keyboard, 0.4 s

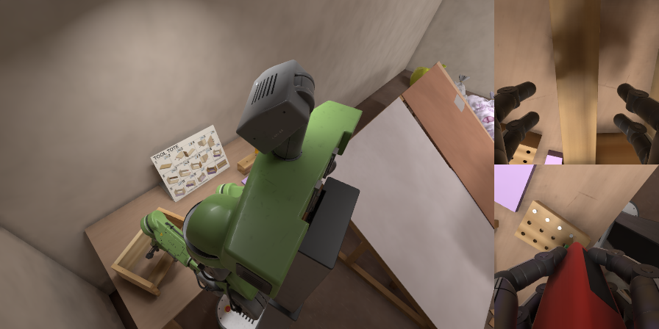R -44 964 496, 1 100 -3, 99 -1 -16, 19, tips 21 -16 145, 18 19 146, -18 15 145, -18 -16 145. L -316 1041 421, 0 100 0, -90 0 44, 85, tips 19 50 147, 18 -51 146, -18 -50 147, -18 51 147. Base. Camera 1158, 3 74 68, 100 -3 0

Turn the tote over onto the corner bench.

R> a7 f4 w1 q1 x15 index 0 0 1
